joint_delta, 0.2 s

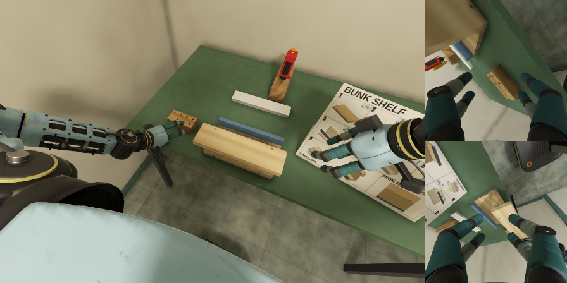R joints 81 59 -74 127 89 -74 -85, 419 -108 303, 20 37 -91, -89 46 0, 40, tips 19 -28 131, 19 28 131, -19 28 131, -19 -28 131. L joints 48 90 -100 120 -33 -25 79, 428 350 88, 76 -15 -63, -42 63 -66, 78, tips 19 47 132, 19 -47 131, -19 -47 131, -19 47 132. Torso joints 763. Base. Head 27 56. Camera 116 32 670, 49 25 -83, 45 -89 0

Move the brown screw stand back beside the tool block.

R500500500500500500500499t500500500i500500500m500500500r500500500 L554488539474968526166502t500501500i500499500m500499500r500501500 B500500500
